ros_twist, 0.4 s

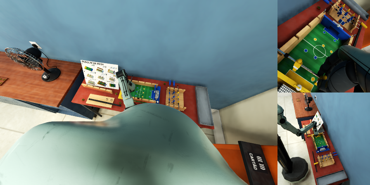R 523 295 118, -5 34 -94, 15 -93 -34, 6, tips 19 44 148, 30 70 150, 8 69 150, -13 51 68. Base. Head 20 62. Camera 90 22 985, 44 16 -88, 34 -94 0

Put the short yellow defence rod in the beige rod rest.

twist: {linear: {x: 0.003, y: -0.025, z: 0.011}, angular: {x: 0.00, y: 0.00, z: 0.00}}
gripper: {position: 0.000}
thumb: {thumb_x: 0.000, thumb_y: 0.000, thumb_z: 0.000}
index: {index_x: 0.000, index_y: 0.000, index_z: 0.000}
middle: {middle_x: 0.000, middle_y: 0.000, middle_z: 0.000}
ring: {ring_x: 0.000, ring_y: 0.000, ring_z: 0.000}
cmd_vel: {linear: {x: 0.000, y: 0.000}, angular: {z: 0.000}}
head: {pan: 0.00, tilt: 0.00}
